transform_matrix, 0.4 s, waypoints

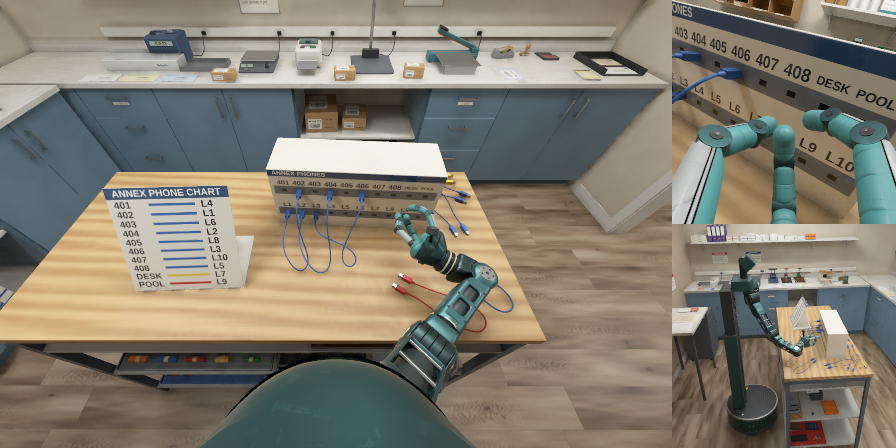R 598 -192 134, 92 40 1, 38 -88 -27, 21, tips 0 -16 153, 25 15 152, 9 -5 134. Base. Head 0 50. Camera 107 0 688, 64 0 -77, 0 -100 0
matrix: 0.102 0.384 0.918 0.598 -0.252 -0.883 0.397 -0.192 0.962 -0.272 0.006 0.134; gripper: 0.021; thumb: 0.000 -0.016 0.153; index: 0.025 0.015 0.152; middle: 0.009 -0.005 0.134
base: 0.000 0.000 0.000
head: 0.000 0.872

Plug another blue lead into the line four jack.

matrix: -0.130 0.333 0.934 0.596 0.162 -0.922 0.351 -0.220 0.978 0.197 0.066 0.130; index: 0.025 0.014 0.153
base: 0.000 0.000 -0.001
